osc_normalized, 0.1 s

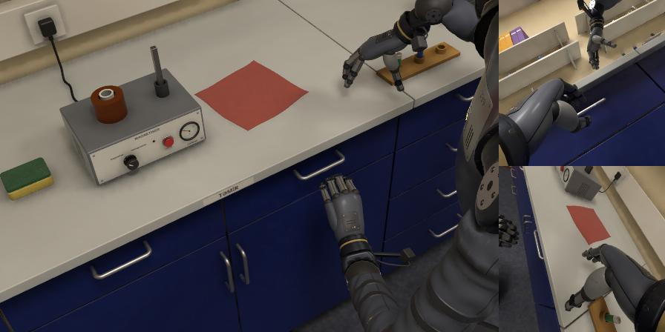R 300 -384 236, 0 0 -100, 100 0 0, 96, tips 15 -12 123, 21 106 124, 4 106 125, -13 107 122, -28 104 102. L 340 -183 84, 39 -85 -35, -14 33 -93, 30, tips 15 -25 125, 21 -69 125, 4 -70 125, -12 -70 122, -28 -72 109. Camera 231 787 1093, 23 -69 -69, -97 -25 -7

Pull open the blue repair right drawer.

[0.000, 0.000, 0.000, 0.000, 0.000, 0.000, -1.00, 0.000, 0.000, 0.000, 0.000, 0.000, 0.000, 0.000, 0.000, 0.000, 0.000, 0.000, 0.000, 0.000, 0.000, 0.000, -0.002, -0.001, -0.002, -0.013, 0.007, 0.011, 0.38, 0.000, 0.000, 0.000, 0.000, 0.000, 0.000, 0.000, 0.000, 0.000, 0.000, 0.000, 0.000, 0.000, 0.000, 0.000]
